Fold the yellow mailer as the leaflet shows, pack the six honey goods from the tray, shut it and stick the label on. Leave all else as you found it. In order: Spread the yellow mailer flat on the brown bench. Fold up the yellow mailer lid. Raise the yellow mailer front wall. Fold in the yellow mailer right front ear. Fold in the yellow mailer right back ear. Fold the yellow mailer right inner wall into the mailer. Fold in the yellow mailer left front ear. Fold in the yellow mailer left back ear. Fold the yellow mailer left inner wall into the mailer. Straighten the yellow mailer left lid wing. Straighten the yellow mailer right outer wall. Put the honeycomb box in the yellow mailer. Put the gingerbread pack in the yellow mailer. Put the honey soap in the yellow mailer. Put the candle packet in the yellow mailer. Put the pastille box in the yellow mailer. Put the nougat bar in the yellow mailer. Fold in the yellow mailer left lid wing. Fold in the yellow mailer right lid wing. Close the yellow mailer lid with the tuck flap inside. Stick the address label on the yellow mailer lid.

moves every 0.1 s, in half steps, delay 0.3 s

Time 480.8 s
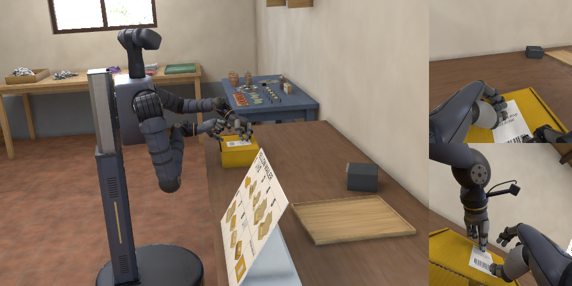C518 R503651752578563505563422495060t515510625i524585625m507584625r490540566l479539560e442679680 L526660759505580441400502495004t515462624i523444625m506441627r490460566l479461559e444636845

R498484439495526496500 L472510493m500502499
R501490438495526497500e496502489 L487514496
R502492436495524497500e499502484 L496514498
R502492436497522496500e499502479 L500510500
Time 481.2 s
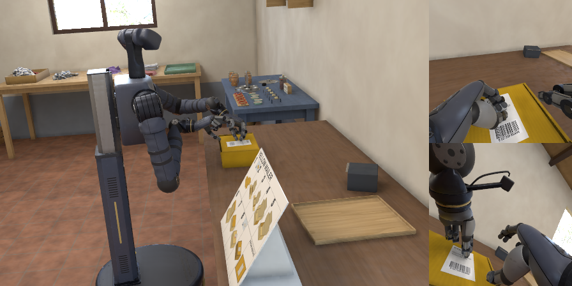C518 R502645740579560490559420487073t515503624i524590625m507591625r490540566l479539560e440679680 L518660757505580441400502495003t515462624i523444625m506443626r490460566l479461559e440638846

R505494436497520496500
R506496436497518496500 L497504501
R508498437496518498500 L497498501
R511498436496520498500 L494494499
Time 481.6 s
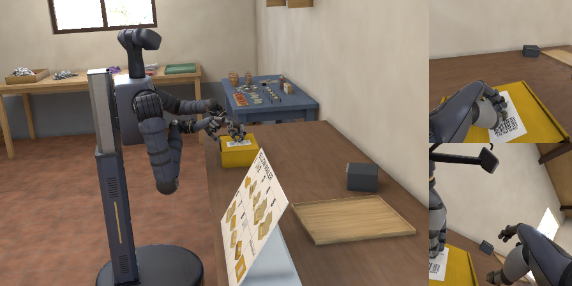C518 R502643726578558476555419480073t515503624i524590625m507591625r490540566l479539560e440680675 L517661756505580440400503495003t515462624i523444625m506444625r490460566l479461559e440638846

R511496436497520496500 L485488499m500501500
R513498437497518496500e509496464 L472488498
R514498440496516498500 L461496497
R514498444496516498500 L461504497
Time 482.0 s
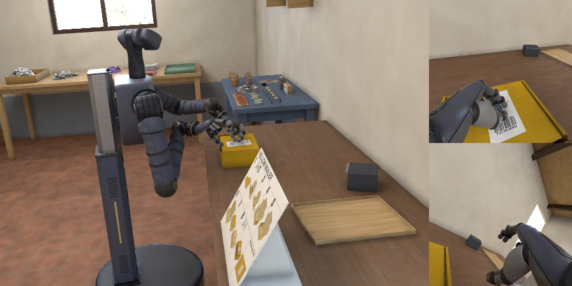C518 R504643712575556464550417474073t515503624i524590625m507591625r490540566l479539560e439680669 L516660756505580441400502495003t515462624i523444625m506444625r490460566l479461559e439638846

R512500452496514498500 L472512498
R509500462499510497500 L487514498
R509502471499508497500e493500488 L496514498
R508502479498506499500e486502497 L500510500
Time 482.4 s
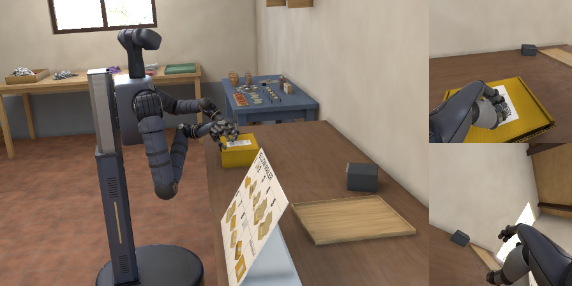C518 R507642699571554455545416471073t515503624i524590625m507591625r490540566l479539560e440679662 L508660756505580441400502495003t515462624i523444625m506444625r490460566l479461559e435638848

R504500487498504499500e482502505
R502500492500504500500e487502505
Re494500504 Lm500499501
hold
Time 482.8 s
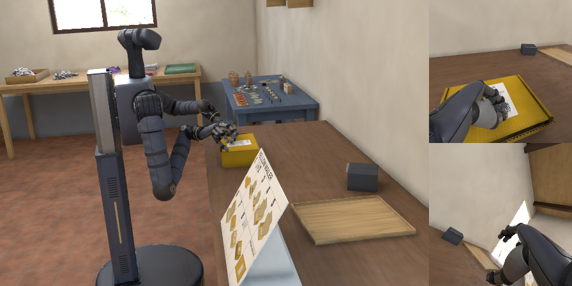C518 R508643694569553451543415469073t515503624i524590625m507591625r490540566l479539560e437679660 L508661756505580441400503495003t515462624i523444625m507445625r490460566l479461559e434639848

R502498501 Lm499499501
hold
L497502501
L499496502m500499501
